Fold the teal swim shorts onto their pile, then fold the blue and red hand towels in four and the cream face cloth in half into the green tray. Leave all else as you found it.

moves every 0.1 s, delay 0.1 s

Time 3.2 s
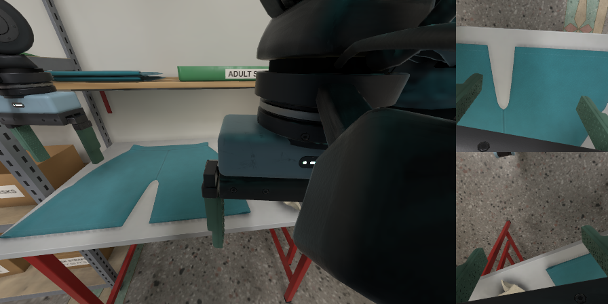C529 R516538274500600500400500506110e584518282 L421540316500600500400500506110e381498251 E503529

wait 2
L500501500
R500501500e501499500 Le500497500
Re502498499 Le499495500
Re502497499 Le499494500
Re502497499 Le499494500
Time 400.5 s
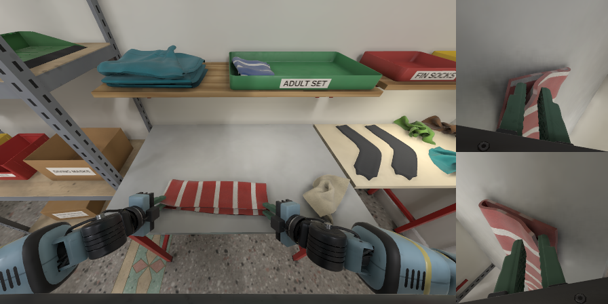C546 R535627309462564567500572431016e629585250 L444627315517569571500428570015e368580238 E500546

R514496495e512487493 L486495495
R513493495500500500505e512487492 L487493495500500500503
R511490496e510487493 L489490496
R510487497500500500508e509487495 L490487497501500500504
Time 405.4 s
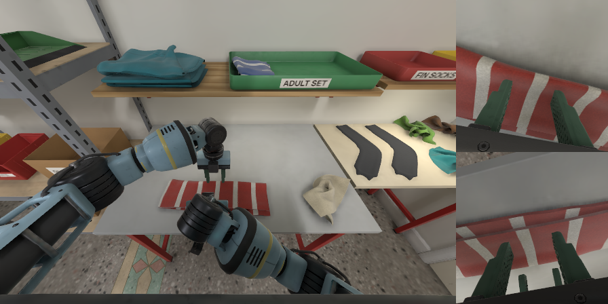C546 R489624310500586551400500500047e552613257 L490623333500599486600500501046e428569295 E500546

R500510502 L499512498
R501510501 L500511498
R500508501 L500508498
L500505498
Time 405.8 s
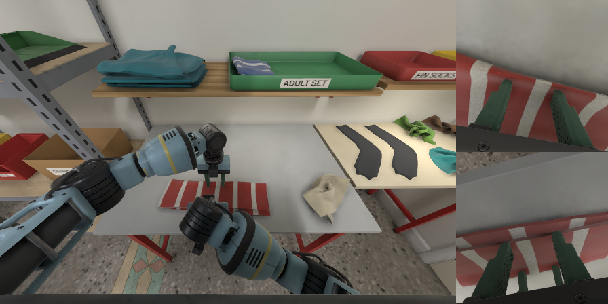C546 R489628310500586551400500500047e553614256 L490628332500599486600500501046e428572294 E500546

R500501500
L500502500
R500500500
hold
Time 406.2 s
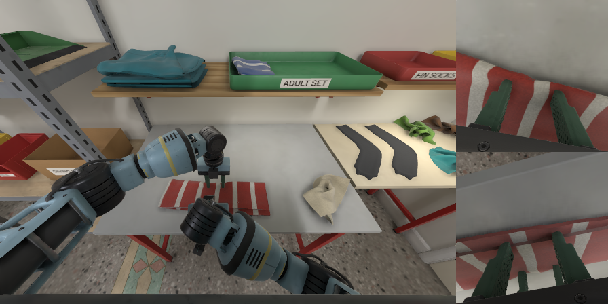C546 R489629310500586551400500500047e553614256 L490630332500599486600500501046e428572294 E500546

R500501500e502499503 L500502500
R500503500 L500503500
R500502501 L500503500
hold
hold
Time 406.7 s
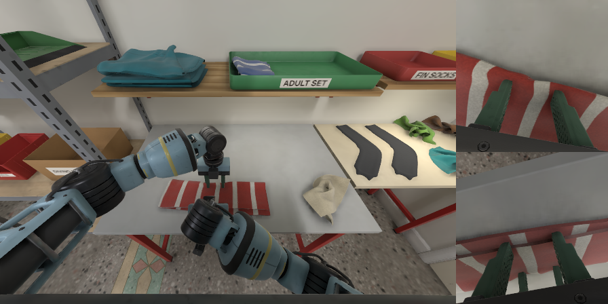C546 R489630310500586551400500500047e554614256 L490630332500599486600500501046e428572294 E500546

R500502500
R500503500
hold
hold
R500501500500500500491 L500503500500501500492
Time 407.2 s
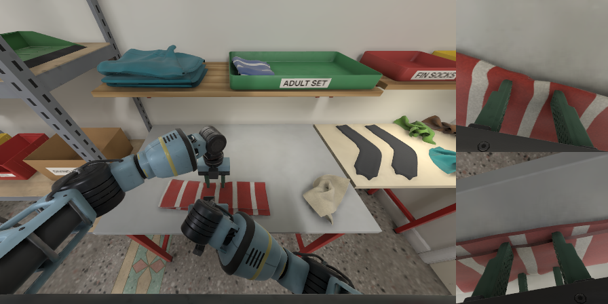C546 R489630310500586552400500500047e554614256 L490630332500599486600500501046e428572294 E500546

hold
R500501501 L501502500500500500500
R500501501500500500503
hold
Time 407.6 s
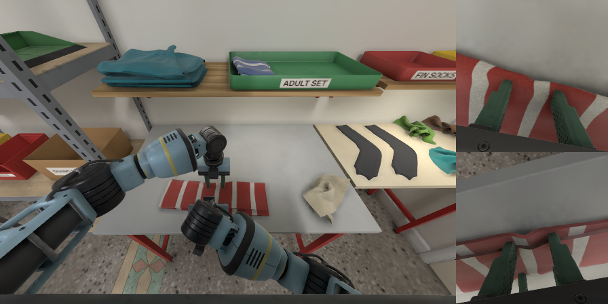C546 R489630310500586552400500500038e554614256 L490630332500599486600500500046e428572294 E500546

L500503500
R500501501500500500493 L500503500500500500496
hold
hold
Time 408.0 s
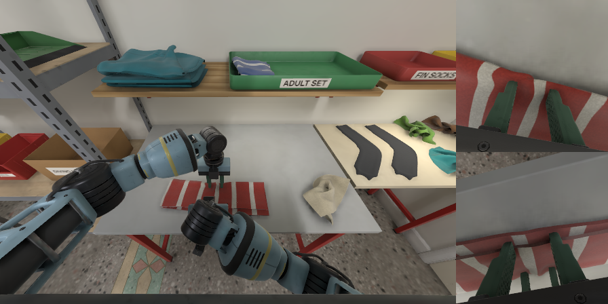C546 R489630310500586552400500500035e554614256 L490630332500599486600500500035e428572294 E500546

hold
R500501501500500500496 L500502500500500500493
hold
hold
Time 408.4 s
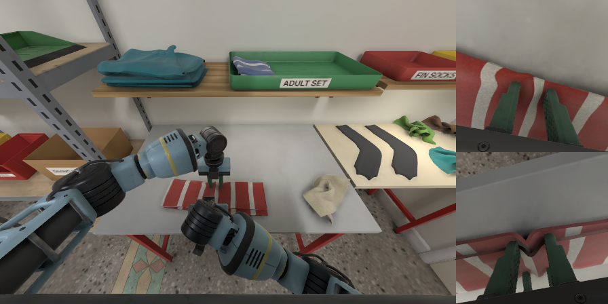C546 R489630311500585552400500500030e554614256 L490630332500599487600500500028e428572294 E500546

R500501501500500500494 L500503500500500500495
hold
hold
hold
R500502501499500500495 L499503500499500500494
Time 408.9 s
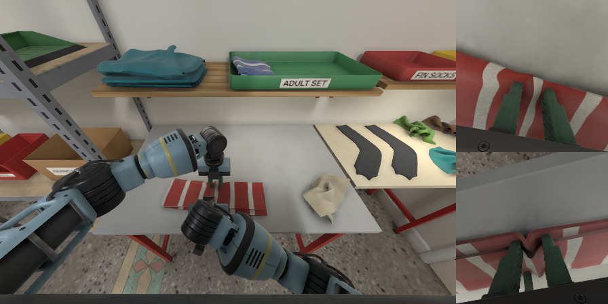C546 R489630311500585552400500500024e554614256 L490630332500599487600500500024e428572294 E500546

hold
hold
R500501501500500499494 L500503500500500500495
hold
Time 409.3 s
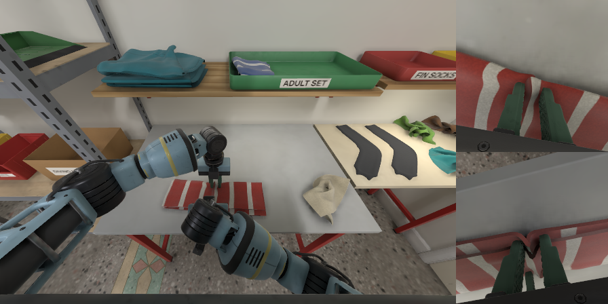C546 R489630311500586552400500500014e554614256 L490630332500599486600500500015e428572294 E500546

R500502501500500500500
R500502501500500500496 L499503500500500500494
hold
R500502501500500500496 L500503500500500500497
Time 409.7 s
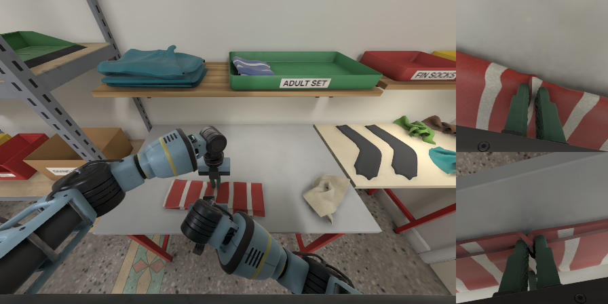C546 R489630311500585552400500500010e554614256 L490630332500599487600500500009e428572294 E500546

hold
hold
hold
hold
hold
hold
hold
L499504500
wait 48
R501493501499497500500 L499495501499497500500
R503484502499494500500 L498487501499493500500
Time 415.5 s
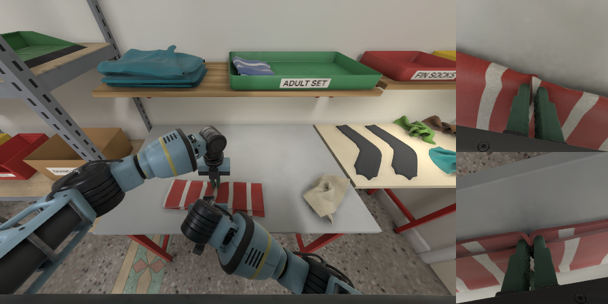C546 R489630311500585552400500500007e554614256 L490630332500599487600500500007e428572294 E500546

R504479502500492500500 L498481501500492500500
R504479501500492500500 L498479501500492500490e495489503
R504479501500491500500 L498479501500491500500e494488503
R504481502501490500500 L498481501501490500500
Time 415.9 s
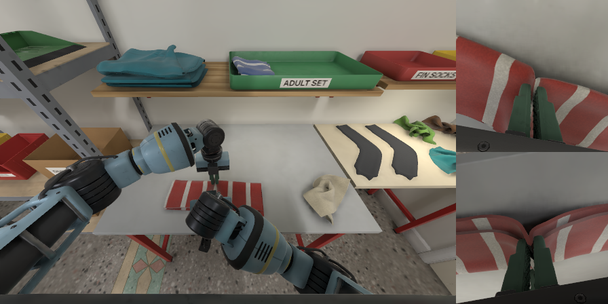C546 R491622311495586551401501490007e556613259 L489622332502599486599500510004e426569294 E500546

R505483502501490500500 L498482501501489500500
R505483502502489500500 L497482500501489500500
R505483502502488499500 L497482500502488499500
R505483503502487499500 L498482501502487499500
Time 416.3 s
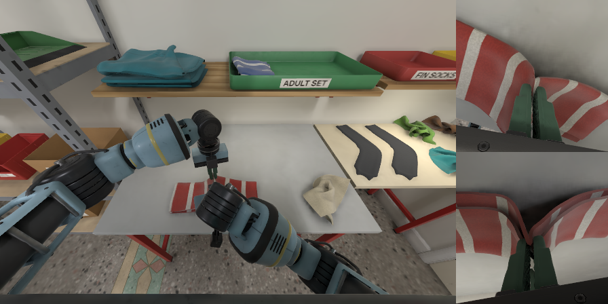C546 R493614312487585552403501474007e560611263 L488614332504599488597500526004e423566295 E500546

R506484504502487500500e515492512 L497482501502487500500
R506485504501487500500 L497483501502487500500
R507484505502487499500 L497483500502486499500
R506483505502486499500 L497482500501486499500
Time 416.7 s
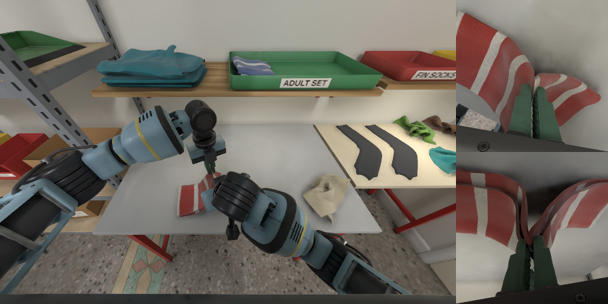C546 R495607314478583551410503456006e565608268 L487606332506600493590498544004e420564295 E500546

R505482505502486500500 L497480500502486499500
R505482505502486499500 L498480500502486499500
R505481506504486498500 L498479501504486498500
R505480507505486498500 L497479501505486498500
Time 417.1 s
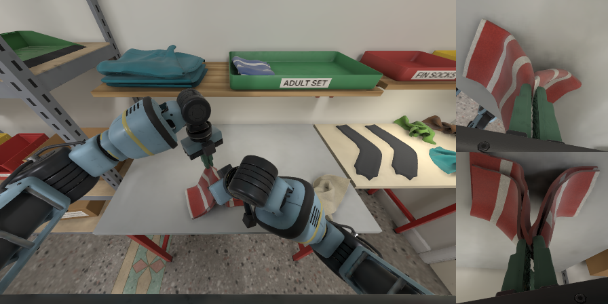C546 R498599316469582548421506439006e571604272 L486598332509600498579494561004e417561295 E500546

R505480507506486497500 L497478500506486497500
R505479507507487497500 L498477500507486497500
R505478508507487497500 L498477500507486497500
R504478509507486497500 L498476500507486497500
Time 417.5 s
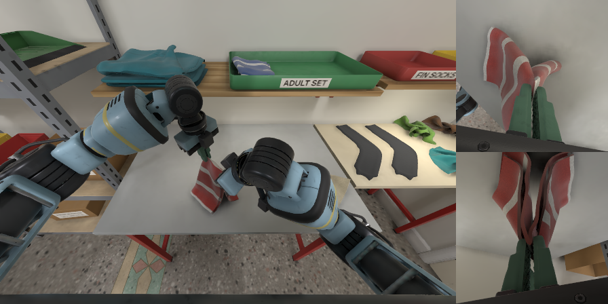C546 R500590319462579548436515425006e575598277 L485588332512599509564485575004e413559294 E500546

R504478509507486497500 L498476501507487497500e492488499
R504477509507486497500 L498475501507486496500e491482500
R503475510508486497500 L499475500508486496500e491479500
R503475510508486496500 L499474500508487496500e494482500
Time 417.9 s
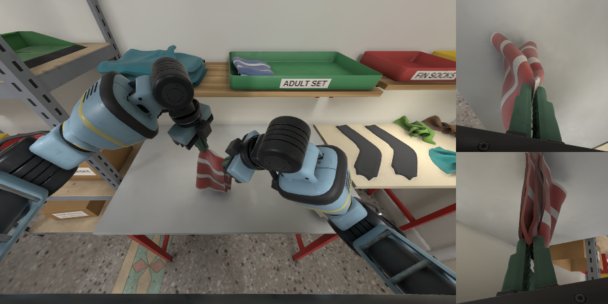C546 R502580322456576548453526415006e579592282 L484578333514596522546474585004e409553294 E500546

R503473510509489495500 L499472501509489495500e495486499
R503472510510492494500 L500472501510491494500
R502470511511494493500 L500471502511494493500
R502470511512496493500 L500470504512496492500
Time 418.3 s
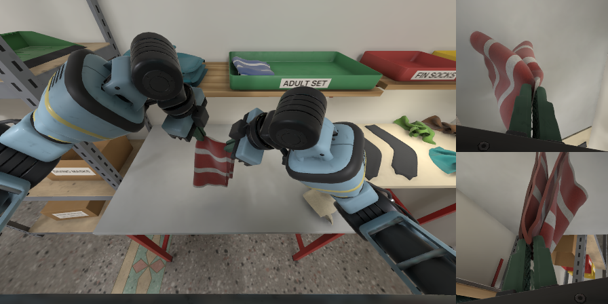C546 R503568327453572550471541414006e582583288 L484566333516591538529459586004e407547294 E500546

R502468512513497492490 L500470505513497492500
R502467512513497492500 L500470506513497492500
R501466512513497492500 L501469506513497491500
R501467511513497492500 L501469506513497491500
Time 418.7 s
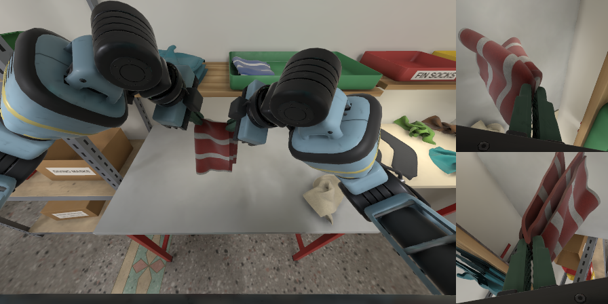C546 R504554332458567561481559422005e581571293 L484553335524580554519441579004e403544292 E500546

R501466511512497493500 L500469507512497492500
R501466511512497493500 L500468507512497492500
R501467510513496493500 L501469507513497492500
R501468508512497493500 L500470506512497493500
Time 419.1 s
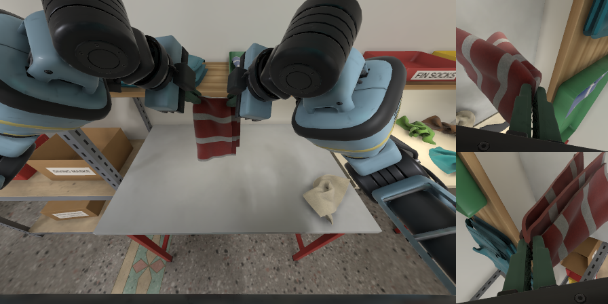C546 R504539337462560571492574433005e581560297 L484539337530566569508426567004e401542291 E500546

R502469508511498495500 L500470506511498495500
R501469507511499497500 L500470505511499497500
R501470507511500499500 L501471505511500499500
R500470506510500500500 L501471505510500500500
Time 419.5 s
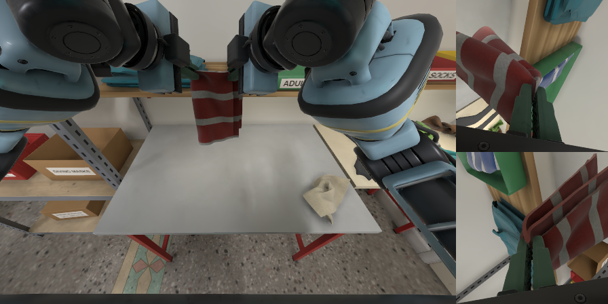C546 R505526340464550579500584446005e581550299 L484526340532551580500416554004e401539291 E500546

R501471506509500500500 L500471505509500500500
R501471506509500500500 L500472505509500500500
R501472506510500500500 L501473505510500500500
R500473505509500500500 L501473505509500500500
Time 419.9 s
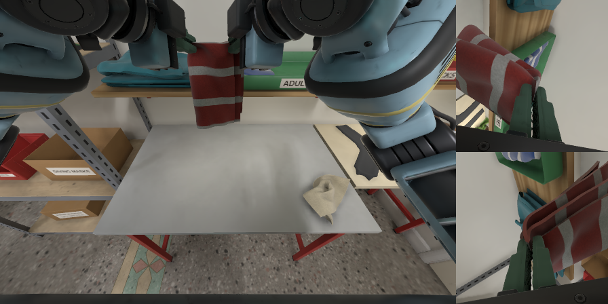C546 R505513343464539585500591458005e581544299 L484514342533540586500409542004e402535292 E500546

R500474504509500500500 L500473504509500500500
R500475504509500500500 L500474504509500500500
R500475504508500500500 L500475504508500499500
R501476504508500501500 L500475504508500500500
